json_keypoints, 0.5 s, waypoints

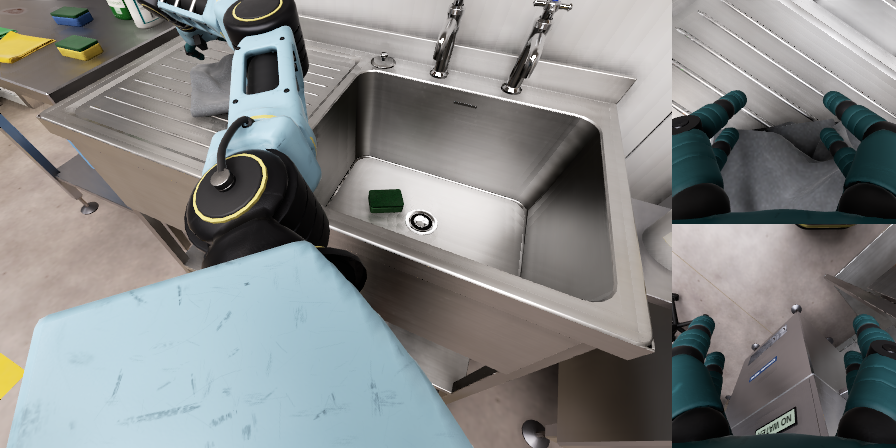R 418 -242 1033, 0 0 -100, 0 100 0, 112, tips 19 -66 131, 19 66 131, -19 66 131, -19 -66 131. L 74 926 968, 30 68 -67, 95 -23 20, 63, tips 19 40 131, 19 -39 132, -19 -51 130, -19 43 131. Camera 77 71 1298, 20 56 -80, 94 -34 0
{"right": {"points": [418.3, -241.6, 1153.2, 418.0, -307.7, 1033.3, 418.0, -176.0, 1033.1], "thumb": [18.6, -65.9, 131.1], "index": [18.6, 65.8, 131.2], "middle": [-18.6, 65.8, 131.2], "ring": [-18.6, -65.8, 131.2]}, "left": {"points": [38.1, 844.9, 1048.6, 114.1, 916.6, 976.5, 34.8, 935.8, 960.0], "thumb": [18.6, 40.4, 131.5], "index": [18.6, -39.1, 131.7], "middle": [-18.6, -50.8, 130.1], "ring": [-18.6, 42.8, 131.0]}}

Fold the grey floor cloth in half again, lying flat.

{"right": {"points": [418.3, -241.6, 1153.2, 418.0, -307.5, 1033.3, 418.0, -175.8, 1033.2], "thumb": [18.6, -65.8, 131.2], "index": [18.6, 65.7, 131.2], "middle": [-18.6, 65.7, 131.2], "ring": [-18.6, -65.7, 131.2]}, "left": {"points": [50.0, 844.5, 1062.6, 122.5, 918.8, 987.6, 35.9, 937.2, 975.4], "thumb": [18.6, 43.2, 131.3], "index": [18.6, -42.8, 131.5], "middle": [-18.6, -42.7, 131.4]}}
